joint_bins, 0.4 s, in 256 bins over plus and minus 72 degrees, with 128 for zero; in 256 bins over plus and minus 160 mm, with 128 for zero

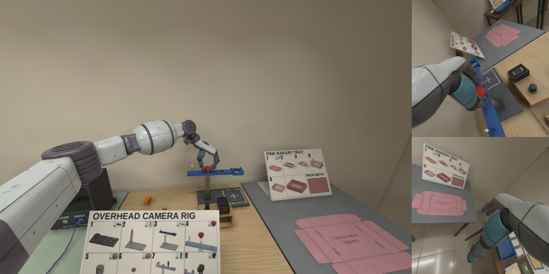R joints 35 95 14 101 91 -75 13, 619 -607 1246, 0 0 -100, 100 0 0, 119, tips 21 -13 152, 30 130 154, 6 130 155. L joints 115 51 -86 73 112 -65 -42, 862 320 1050, -1 1 -100, -52 86 1, 31, tips 22 -31 153, 30 -82 154, 5 -83 154. Torso joints 448. Base. Head 25 17. Camera 216 39 1450, 87 40 -30, 42 -91 0

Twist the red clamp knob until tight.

128 128 128 128 128 128 128 255 128 128 128 128 128 128 128 128 128 128 129 127 130 125 131 134 69 128 139 130 128 121 130 128 124 129 128 128 128 128 128 128
